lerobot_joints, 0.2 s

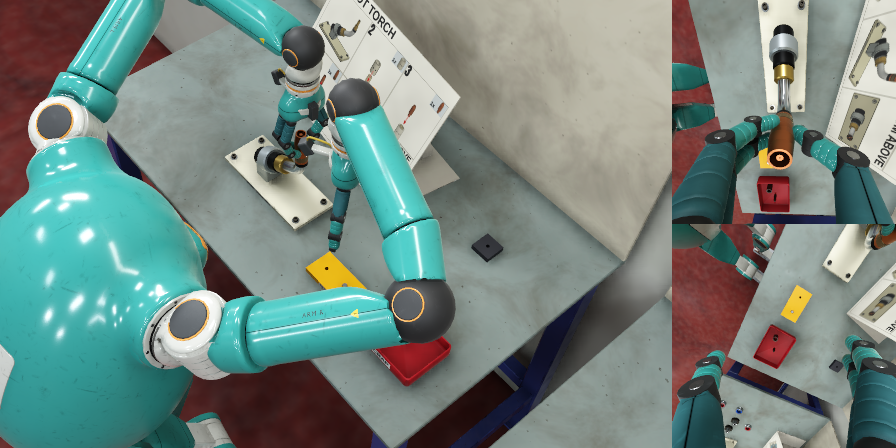R joints 133 72 -67 113 123 -105 40, 386 -153 1105, 0 -1 -100, 80 61 0, 126, tips 0 -75 146, 12 74 147, -12 74 147. L joints 135 59 -90 106 -64 83 73, 448 82 991, -4 -1 -100, 100 0 -4, 14, tips 0 16 144, 12 -13 146, -12 -17 147. Torso joints 401. Base. Camera -132 -826 2233, 35 47 -81, 82 -57 2
{"right_j1.pos": 133.3, "right_j2.pos": 71.7, "right_j3.pos": -67.0, "right_j4.pos": 113.5, "right_j5.pos": 123.2, "right_j6.pos": -104.6, "right_j7.pos": 40.5, "right_grip.pos": 100, "right_thumb_x.pos": 0.0, "right_thumb_y.pos": -75.3, "right_thumb_z.pos": 145.8, "right_index_x.pos": 11.5, "right_index_y.pos": 74.2, "right_index_z.pos": 146.9, "right_middle_x.pos": -11.5, "right_middle_y.pos": 74.1, "right_middle_z.pos": 146.9, "left_j1.pos": 134.7, "left_j2.pos": 58.7, "left_j3.pos": -90.4, "left_j4.pos": 106.2, "left_j5.pos": -64.0, "left_j6.pos": 83.4, "left_j7.pos": 73.1, "left_grip.pos": 11, "left_thumb_x.pos": 0.0, "left_thumb_y.pos": 16.3, "left_thumb_z.pos": 144.3, "left_index_x.pos": 11.5, "left_index_y.pos": -12.6, "left_index_z.pos": 145.7, "left_middle_x.pos": -11.5, "left_middle_y.pos": -16.8, "left_middle_z.pos": 146.5, "t1.pos": 400.7, "forward.pos": 0.0, "left.pos": 0.0, "turn_left.pos": 0.0}

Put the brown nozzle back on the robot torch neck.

{"right_j1.pos": 133.3, "right_j2.pos": 71.7, "right_j3.pos": -67.0, "right_j4.pos": 113.4, "right_j5.pos": 123.1, "right_j6.pos": -104.6, "right_j7.pos": 40.4, "right_grip.pos": 100, "right_thumb_x.pos": 0.0, "right_thumb_y.pos": -74.5, "right_thumb_z.pos": 145.8, "right_index_x.pos": 11.5, "right_index_y.pos": 74.1, "right_index_z.pos": 146.9, "right_middle_x.pos": -11.5, "right_middle_y.pos": 74.0, "right_middle_z.pos": 147.0, "left_j1.pos": 134.4, "left_j2.pos": 58.7, "left_j3.pos": -90.6, "left_j4.pos": 106.4, "left_j5.pos": -64.3, "left_j6.pos": 83.0, "left_j7.pos": 73.2, "left_grip.pos": 13, "left_thumb_x.pos": 0.0, "left_thumb_y.pos": 18.3, "left_thumb_z.pos": 144.3, "left_index_x.pos": 11.5, "left_index_y.pos": -14.6, "left_index_z.pos": 145.7, "left_middle_x.pos": -11.5, "left_middle_y.pos": -18.8, "left_middle_z.pos": 146.5, "t1.pos": 400.6, "forward.pos": 0.0, "left.pos": 0.0, "turn_left.pos": 0.0}
